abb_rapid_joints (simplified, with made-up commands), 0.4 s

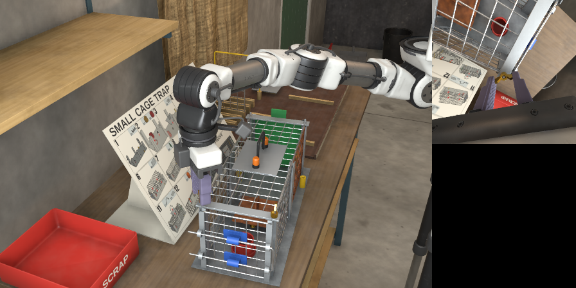R joints -38 106 -92 40 -78 101 33, 594 580 184, 0 0 -100, -72 69 0, 31. Torso joints 575. Base. Camera 258 1240 732, 36 -78 -51, -91 -40 -2
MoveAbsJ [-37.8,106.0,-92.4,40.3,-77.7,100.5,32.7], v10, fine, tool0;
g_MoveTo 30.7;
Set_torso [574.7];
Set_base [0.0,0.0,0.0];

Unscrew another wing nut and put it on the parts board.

MoveAbsJ [-37.9,105.6,-91.3,40.1,-78.7,101.0,1.2], v20, fine, tool0;
g_MoveTo 20.8;
